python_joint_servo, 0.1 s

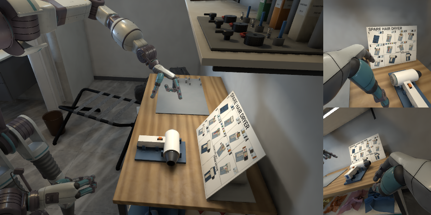R joints -4 43 -38 123 22 -9 60, 383 4 67, 8 86 -50, 97 5 25, 6, tips 22 45 153, 30 71 155, 6 71 154. L joints 85 99 -104 116 76 -16 52, 512 497 208, 19 -53 -83, -95 -32 -1, 85, tips 21 14 152, 21 -129 153, 9 -54 93. Torso joints 560. Base. Camera 817 -338 728, -31 77 -56, 92 38 2
right.servo_j([-0.066, 0.748, -0.657, 2.140, 0.382, -0.148, 1.055])
right.gripper.move(0.006)
right.move_thumb(0.022, 0.045, 0.153)
right.move_index(0.030, 0.071, 0.155)
right.move_middle(0.006, 0.071, 0.154)
left.servo_j([1.487, 1.730, -1.810, 2.025, 1.320, -0.274, 0.910])
left.gripper.move(0.085)
left.move_thumb(0.021, 0.014, 0.152)
left.move_index(0.021, -0.129, 0.153)
left.move_middle(0.009, -0.054, 0.093)
torso.move(0.560)
base.move(0.000, 0.000, 0.000)

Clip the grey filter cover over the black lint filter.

finish()
